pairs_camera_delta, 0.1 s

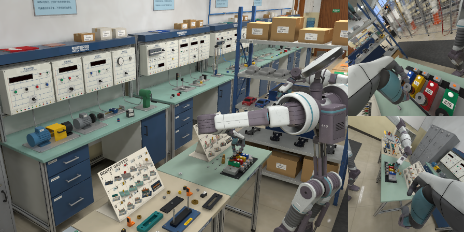R 882 -111 2634, 0 94 34, -93 12 -34, 22, tips 24 29 133, 25 88 135, 9 54 92. L 474 253 2426, 0 94 34, -91 14 -39, 12, tips 14 -34 154, 30 -79 156, 9 -55 87. Base. Camera 1169, 0 -94 -34

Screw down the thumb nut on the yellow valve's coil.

R: position x=+0 y=+0 z=+0 grip=+1 thumb thumb_x=+0 thumb_y=+0 thumb_z=+0 index index_x=+0 index_y=+0 index_z=+0 middle middle_x=+0 middle_y=-1 middle_z=+0 | L: position x=+0 y=+0 z=+0 grip=-4 thumb thumb_x=+8 thumb_y=-4 thumb_z=-2 index index_x=-6 index_y=+5 index_z=-2 middle middle_x=+0 middle_y=+0 middle_z=-1 | base forward=+0 left=+0 turn_left=+0.0
